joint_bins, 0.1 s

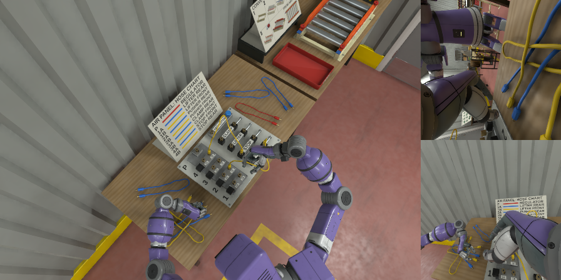R joints 107 63 -45 94 114 -77 29, 502 -200 1192, -24 64 -73, 94 35 0, 14, tips 15 26 124, 15 67 125, 6 44 74, -10 40 66. L joints 85 26 -56 67 113 -93 -148, 513 28 884, 17 -70 -69, 97 24 0, 14, tips 15 -26 124, 15 -67 125, 6 -43 74, -10 -40 66. Torso joints 409. Base. Camera 184 113 2370, 39 -18 -90, -46 -89 -2

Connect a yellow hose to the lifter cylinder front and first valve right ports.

128 128 128 128 128 128 128 37 128 128 128 128 128 128 128 128 128 128 128 128 128 128 128 128 128 128 128 36 128 128 128 128 128 128 128 128 128 128 128 128 128 128 128 128
